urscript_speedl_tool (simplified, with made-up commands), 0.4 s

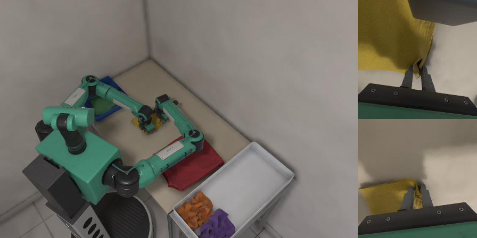R -107 1530 1175, -5 100 5, 64 7 -76, 17. L -206 1529 1087, -5 100 6, 64 8 -76, 19. Base. Camera 1543, 0 79 61, 100 0 0

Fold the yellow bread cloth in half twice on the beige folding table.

right: speedl(in_tool([0.001, -0.010, 0.000, 0.06, 0.01, 0.00]), a=5)
right: rq_move(231)
left: speedl(in_tool([0.000, -0.010, 0.002, 0.03, 0.00, 0.00]), a=5)
left: rq_move(230)
set_base([0.000, 0.000, 0.000])
